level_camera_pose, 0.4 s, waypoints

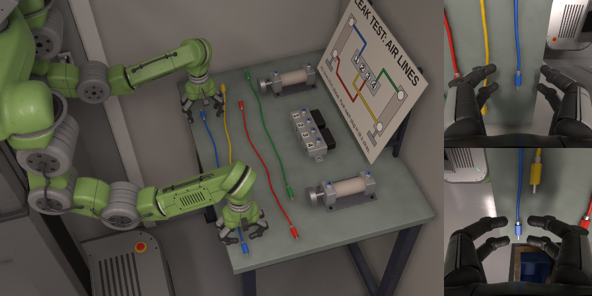R -29 1276 744, 0 100 0, 97 0 25, 28, tips 18 -22 130, 18 22 131, -18 22 131, -18 -22 131. L -142 1277 1196, 0 100 0, -97 0 -24, 72, tips 18 44 146, 18 -44 146, -18 -44 147, -18 44 147. Base. Camera 1316, -5 77 63, 100 6 0
R493819436500600500597500525028t500500500i500500500m500500500r500500500 L465819549500600500403500476072t500500500i500500500m500500500r500500500 B500500500

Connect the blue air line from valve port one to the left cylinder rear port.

L464819549500600500403500476059t500492490i500510487m500510487r500491487
